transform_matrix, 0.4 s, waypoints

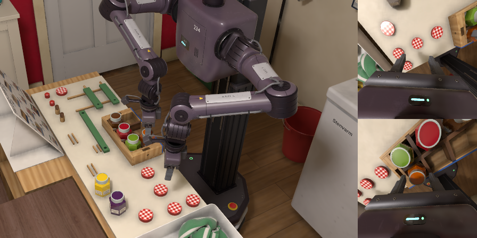R 358 89 99, 1 -1 -100, -49 -87 1, 62. L 414 329 147, 0 -16 -99, -53 -84 13, 61. Base. Camera 1030 1237 1280, -44 -63 -64, -85 53 7
right matrix: 0.871 -0.492 0.006 0.358 -0.492 -0.871 -0.011 0.089 0.011 0.007 -1.000 0.099; gripper: 0.062
left matrix: 0.851 -0.525 0.004 0.414 -0.518 -0.841 -0.158 0.329 0.086 0.132 -0.987 0.147; gripper: 0.061
base: 0.000 0.000 0.000

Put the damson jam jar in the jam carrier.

right matrix: 0.871 -0.492 0.005 0.364 -0.492 -0.870 0.016 0.037 -0.003 -0.016 -1.000 0.127
left matrix: 0.774 -0.634 0.001 0.509 -0.632 -0.772 -0.075 0.318 0.048 0.058 -0.997 0.142; gripper: 0.066
